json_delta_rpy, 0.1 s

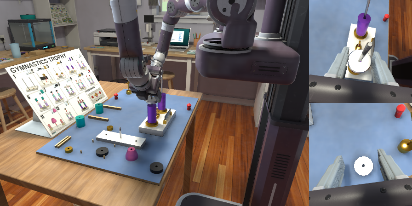R 459 -288 60, 14 69 -71, 98 -19 1, 68. L 310 51 150, 0 -71 -71, -100 1 0, 47. Base. Camera 41 790 471, 30 -86 -40, -94 -33 0

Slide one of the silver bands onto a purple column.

{"left": {"position": {"x": 0.1, "y": -0.1, "z": -2.8}, "grip": 0.39}}
